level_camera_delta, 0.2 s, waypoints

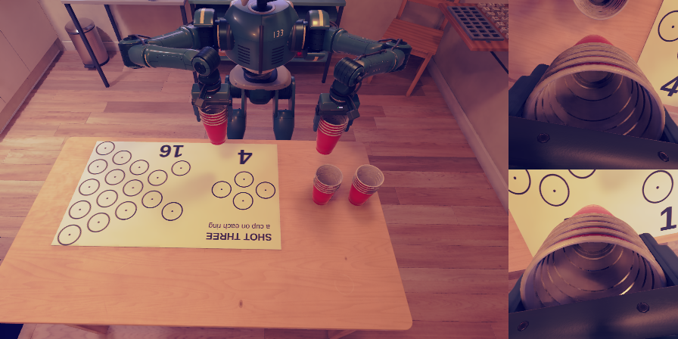R -127 677 700, 0 100 0, -100 0 1, 94. L 255 678 660, 0 100 0, -100 0 0, 91. Base. Camera 975, 1 81 58, 100 -1 0

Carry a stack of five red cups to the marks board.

R500500500500500500497 L500500500500500500498 B501489501
